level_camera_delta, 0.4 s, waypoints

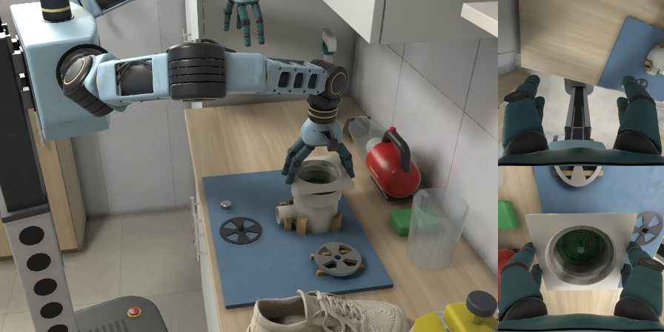R 152 645 1014, 0 100 0, -98 0 -17, 112, tips 19 -68 129, 19 69 129, -19 69 129, -19 -68 129. L -15 444 1361, 0 100 0, 43 0 -90, 112, tips 19 66 131, 19 -66 131, -19 -66 131, -19 66 131. Camera 790, 0 53 85, 100 0 0

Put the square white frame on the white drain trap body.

R500510500500501501495t500515505i500476506m500475507r500524506 L500500500500500500500
